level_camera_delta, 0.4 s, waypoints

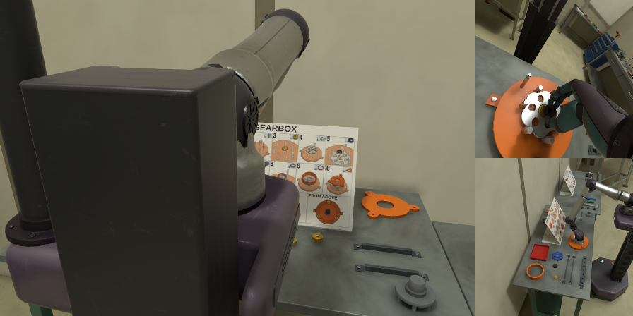R -65 531 830, 0 100 0, -47 0 -88, 22, tips 15 25 125, 24 62 126, 6 63 125, -10 43 56, -22 42 51. Base. Camera 586, -1 36 93, 100 1 0

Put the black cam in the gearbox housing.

R500510500500500500485t502520495i498490497m500493497r500499500l500500500 B500500500
